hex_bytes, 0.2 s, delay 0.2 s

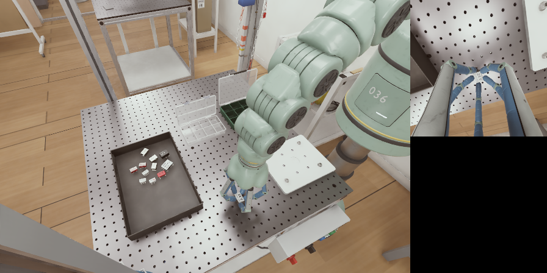R 99 566 245, 0 100 0, 64 0 -77, 27, tips 0 -19 192, 15 -5 192, 10 14 192, -14 19 191, -16 -5 192. Camera 1494, 0 77 64, 100 0 0

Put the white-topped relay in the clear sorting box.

8078077AC800800800F5A8008807CD7948247C57C87A87C585F7707CE8A48327C0
